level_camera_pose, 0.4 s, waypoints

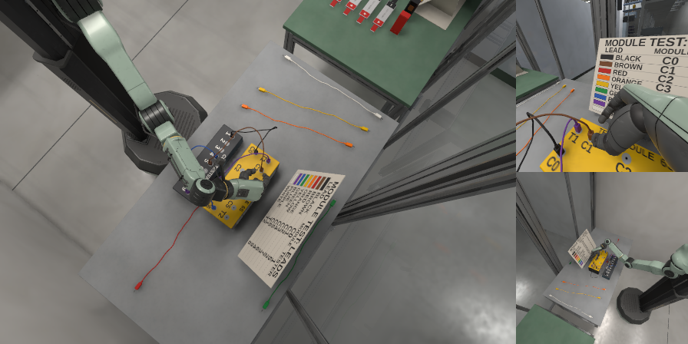R 7 1133 248, 25 78 57, 92 0 -40, 12, tips 20 35 148, 21 78 150, 8 52 87, -13 48 79. Base. Camera 1289, 0 98 22, 100 0 0
R502783312525578557592500460012t500500500i500500500m500500500r500500500 B500500500

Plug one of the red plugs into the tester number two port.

R501780311524579556592500460015t500497501i499502500m500500502 B499500500
